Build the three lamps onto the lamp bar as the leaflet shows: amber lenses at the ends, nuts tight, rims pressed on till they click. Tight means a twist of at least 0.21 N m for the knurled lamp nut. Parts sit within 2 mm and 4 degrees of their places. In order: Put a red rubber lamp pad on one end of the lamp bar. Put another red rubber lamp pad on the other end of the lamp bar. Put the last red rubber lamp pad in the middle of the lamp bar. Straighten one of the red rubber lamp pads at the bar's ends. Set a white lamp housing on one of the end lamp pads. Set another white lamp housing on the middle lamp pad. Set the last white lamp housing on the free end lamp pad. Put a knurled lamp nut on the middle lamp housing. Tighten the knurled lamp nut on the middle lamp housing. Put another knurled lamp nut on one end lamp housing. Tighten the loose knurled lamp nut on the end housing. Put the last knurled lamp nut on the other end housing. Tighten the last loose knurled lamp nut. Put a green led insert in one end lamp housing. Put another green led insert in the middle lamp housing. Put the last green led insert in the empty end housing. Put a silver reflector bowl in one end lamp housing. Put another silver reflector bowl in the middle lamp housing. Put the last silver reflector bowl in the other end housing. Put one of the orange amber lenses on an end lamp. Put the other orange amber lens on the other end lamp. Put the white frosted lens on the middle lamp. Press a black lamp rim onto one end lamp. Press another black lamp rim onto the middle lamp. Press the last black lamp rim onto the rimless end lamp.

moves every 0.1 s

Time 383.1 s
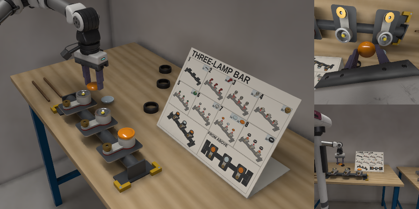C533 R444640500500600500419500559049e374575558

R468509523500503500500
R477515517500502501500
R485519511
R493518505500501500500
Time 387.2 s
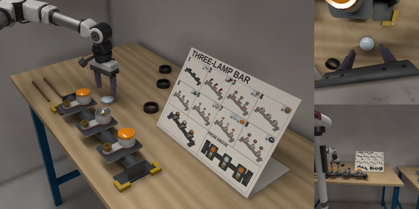C533 R450665533500600500422500562070e365591562

R501515502
R501508500
hold
hold
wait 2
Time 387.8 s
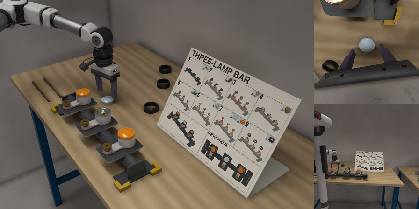C533 R450668533500600500422500562070e366593562

R499508499
R499516499
R499517499
R500513500
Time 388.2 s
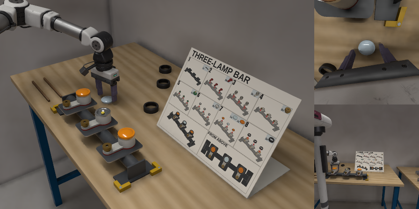C533 R450673533500600500422500562070e366595562

R500508500
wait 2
R500500500500500500460
R500500500500500500460
R500500500500500500460
